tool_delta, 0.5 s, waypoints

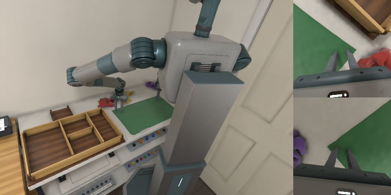R 212 851 1280, 0 100 1, -14 1 -99, 34. L -127 851 1029, 0 100 0, -99 0 14, 34. Base. Camera 855, 7 56 83, 99 -12 0

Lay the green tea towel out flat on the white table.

R496496497 L495504499500500500501 B500500500
